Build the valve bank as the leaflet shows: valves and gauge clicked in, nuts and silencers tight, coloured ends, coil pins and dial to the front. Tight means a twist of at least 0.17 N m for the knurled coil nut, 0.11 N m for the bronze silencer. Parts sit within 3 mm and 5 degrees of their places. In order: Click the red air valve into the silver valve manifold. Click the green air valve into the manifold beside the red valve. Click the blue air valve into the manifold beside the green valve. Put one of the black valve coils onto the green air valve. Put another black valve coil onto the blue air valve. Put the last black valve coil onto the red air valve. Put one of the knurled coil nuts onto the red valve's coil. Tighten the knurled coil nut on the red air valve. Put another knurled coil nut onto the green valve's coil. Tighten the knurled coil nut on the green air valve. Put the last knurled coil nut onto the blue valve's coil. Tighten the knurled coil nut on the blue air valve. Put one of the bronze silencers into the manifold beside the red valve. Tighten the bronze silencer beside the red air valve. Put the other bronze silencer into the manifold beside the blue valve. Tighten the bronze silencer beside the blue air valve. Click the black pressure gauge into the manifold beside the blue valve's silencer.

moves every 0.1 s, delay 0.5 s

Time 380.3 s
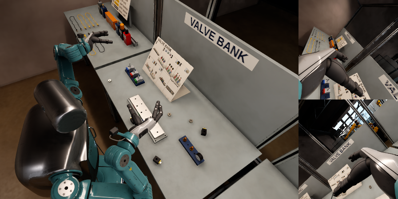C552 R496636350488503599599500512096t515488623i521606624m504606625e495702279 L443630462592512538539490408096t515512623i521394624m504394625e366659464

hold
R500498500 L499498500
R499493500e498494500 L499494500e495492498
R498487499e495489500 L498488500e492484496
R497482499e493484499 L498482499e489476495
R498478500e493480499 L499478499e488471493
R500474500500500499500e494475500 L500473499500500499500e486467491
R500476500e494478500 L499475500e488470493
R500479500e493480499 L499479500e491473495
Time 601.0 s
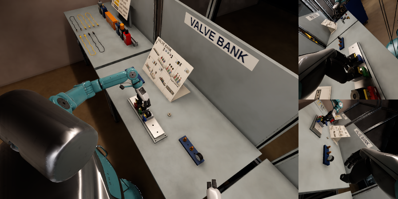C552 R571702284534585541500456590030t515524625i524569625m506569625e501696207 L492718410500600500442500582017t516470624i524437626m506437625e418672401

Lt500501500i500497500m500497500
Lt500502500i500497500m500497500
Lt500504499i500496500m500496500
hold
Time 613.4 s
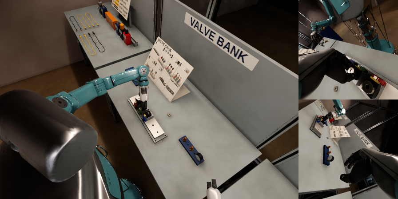C552 R571702284534585541500456590030t515524625i524569625m506569625e501696207 L492717410500600500481500598021t516472625i524436625m506436625e430668401

L500501500m500499501
Lt499500500
hold
hold
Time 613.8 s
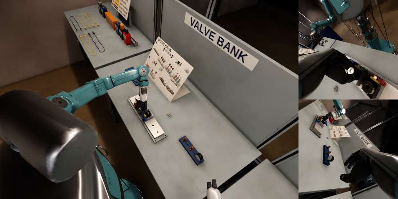C552 R571702284534585541500456590030t515524625i524569625m506569625e501696207 L492718410500600500481500598027t516475625i524432625m507432625e430668401

L500500500500478500500e477503504
L500500500500455501500
L499500501500445500500
L500499501500445499500
L500499500500446499500
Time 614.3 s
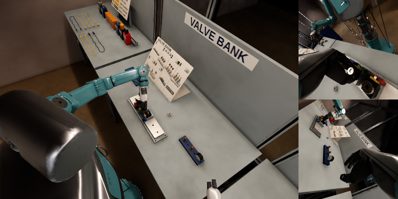C552 R571702284534585541500456590030t515524625i524569625m506569625e501696207 L492718410500600500481500598030t515476625i524431625m507431626e430668401

L500500499500447499500t500497500i500502500m500503500e461502494
L500500499500448499500t500494500i500505500m500506500e473515485
L500499500500448499500
L500499500500446500500t500495500i500505500m500506500e497527478
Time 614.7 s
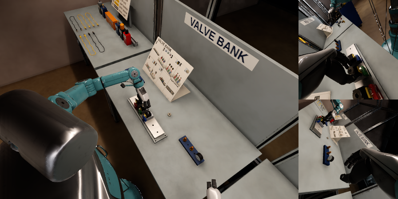C552 R571702284534585541500456590030t515524625i524569625m506569625e501696207 L492718410499600501427499569030t515476625i524431625m507431626e415670402

L501499500501445500500t500495500i500505500m500501500
L501500500501445500500t500501500i500505500m500500499
L500500500501448500500t501496499i499501500m500503499
L500500500501481500500t502492498i499502499m500506498
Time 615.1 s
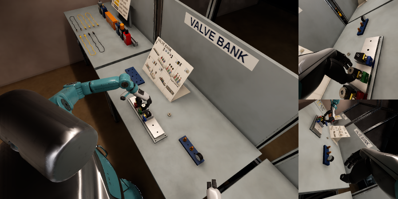C552 R571702284534585541500456590030t515524625i524569625m506569625e501696207 L492718410499600500401499489021t515471625i524434625m507435626e398675397

L500500500501524500500t502487497i499503499m499507498
L499500501500549500500t501490497i499503499
L499500500500555500500t500489497
L500500500500554500500t499489497i499505498m500506498
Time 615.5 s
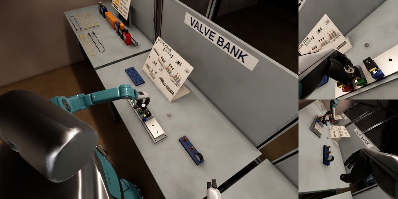C552 R571702284534585541500456590030t515524625i524569625m506569625e501696207 L492718410500600499431499427020t514472625i525437626m507435626e402685389

L500500501499553500500t498490497e504476520
L500500501499553500500
L500500501499553500500
L501500501499554500500
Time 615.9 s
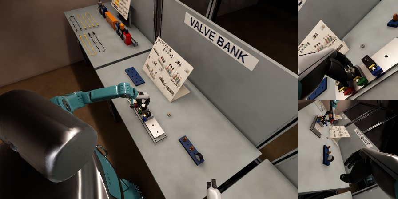C552 R571702284534585541500456590030t515524625i524569625m506569625e501696207 L492718410499600500407499464018t517469624i524437626m506437626e398679394

L501500500499555499500
L501499499499556499500
L501499500500556500500t497490497i499504499
L501499500500542500500t499495499i500502500m500503499
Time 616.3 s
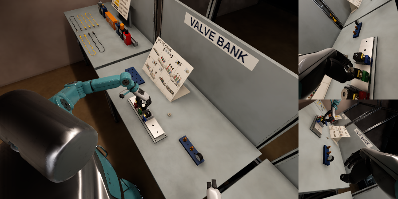C552 R571702284534585541500456590030t515524625i524569625m506569625e501696207 L492718410499600500405499530017t517469624i524437625m506437626e400672400

L501498499500520500500t501500500i500499500m500501500
L501499499500492501500t500501500m500499500
L501500500500466501500t500501500i500498500m500498500e466506503
L500500500500450500500t499502500i500498500m500497500
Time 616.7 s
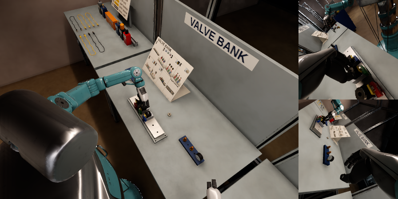C552 R571702284534585541500456590030t515524625i524569625m506569625e501696207 L492718410500600500464500593017t516470624i524437625m506437626e425669402

L499499500500446500500t500503500i500496500m500496500
L499499500500446500500t499505500i500495500m500495500
L500500499500446499500t499503500i500497500
L501500498500447499500t499493500i500505500m500506500e468510488
